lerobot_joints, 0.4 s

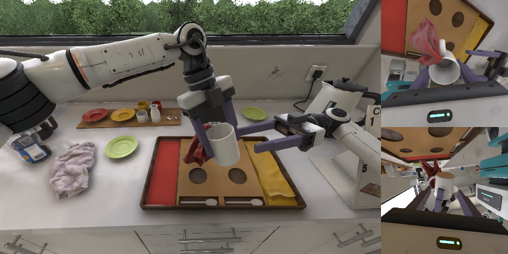R joints 42 54 -35 80 146 -87 113, 451 -186 177, -14 99 -10, -96 -11 26, 85. L joints 101 4 -88 68 -60 84 -89, 439 -108 173, -24 -35 -91, 47 -86 21, 78. Torso joints 336. Base. Head -3 39. Camera 156 -5 466, 78 -4 -63, -5 -100 0
{"right_j1.pos": 41.6, "right_j2.pos": 53.6, "right_j3.pos": -35.0, "right_j4.pos": 80.4, "right_j5.pos": 145.6, "right_j6.pos": -87.1, "right_j7.pos": 112.6, "right_grip.pos": 67, "left_j1.pos": 100.8, "left_j2.pos": 3.8, "left_j3.pos": -87.7, "left_j4.pos": 67.5, "left_j5.pos": -59.6, "left_j6.pos": 84.2, "left_j7.pos": -89.2, "left_grip.pos": 61, "t1.pos": 335.8, "forward.pos": 0.0, "left.pos": 0.0, "turn_left.pos": 0.0, "pan.pos": -3.0, "tilt.pos": 39.0}

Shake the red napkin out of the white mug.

{"right_j1.pos": 41.7, "right_j2.pos": 53.6, "right_j3.pos": -35.0, "right_j4.pos": 79.9, "right_j5.pos": 145.7, "right_j6.pos": -87.7, "right_j7.pos": 112.5, "right_grip.pos": 67, "left_j1.pos": 100.9, "left_j2.pos": 3.8, "left_j3.pos": -87.6, "left_j4.pos": 67.5, "left_j5.pos": -59.5, "left_j6.pos": 84.2, "left_j7.pos": -89.2, "left_grip.pos": 53, "t1.pos": 335.9, "forward.pos": -0.1, "left.pos": 0.1, "turn_left.pos": 0.0, "pan.pos": -3.1, "tilt.pos": 39.0}
